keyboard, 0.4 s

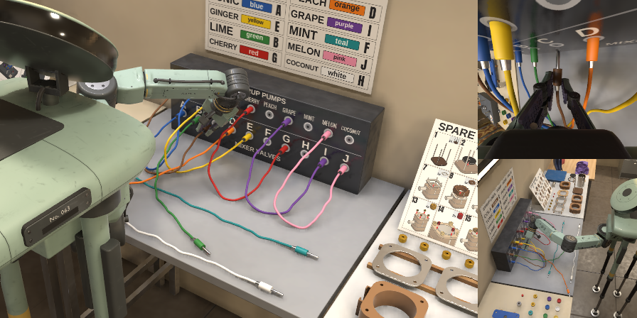R -60 826 1511, -33 81 49, 70 55 -44, 15. Base. Camera 923, 2 52 85, 100 -4 0

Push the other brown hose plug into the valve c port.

> a5 f11 w6 x15
